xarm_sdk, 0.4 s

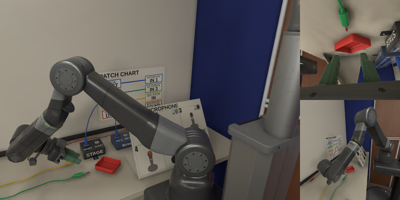R 441 310 91, -7 -76 -64, 100 -8 0, 36. Base. Camera -358 388 631, 83 -45 -34, -48 -88 1
arm.set_servo_cartesian([440.8, 310.0, 91.3, -179.7, 50.0, 85.6])
arm.set_gripper_position(276)
base.move(0.0, 0.0, 0.0)

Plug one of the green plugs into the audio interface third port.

arm.set_servo_cartesian([437.1, 317.0, 80.5, -179.6, 51.5, 85.6])
base.move(0.2, 0.2, 0.0)
